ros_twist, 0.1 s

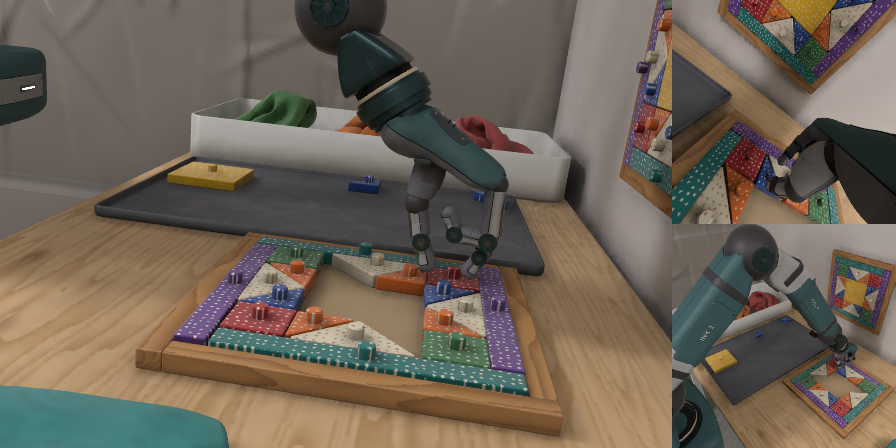R 647 -79 841, 2 2 -100, 98 -19 1, 11, tips 15 28 125, 15 65 125, 7 44 74. Base. Camera 586 -661 1033, -7 96 -28, 99 10 9

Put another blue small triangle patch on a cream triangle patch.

twist: {linear: {x: 0.028, y: 0.241, z: 0.045}, angular: {x: -0.21, y: -0.02, z: 0.67}}
gripper: {position: 0.011}
thumb: {thumb_x: 0.000, thumb_y: 0.000, thumb_z: 0.000}
index: {index_x: 0.000, index_y: 0.000, index_z: 0.000}
middle: {middle_x: 0.000, middle_y: 0.000, middle_z: 0.000}
cmd_vel: {linear: {x: 0.000, y: 0.000}, angular: {z: 0.00}}
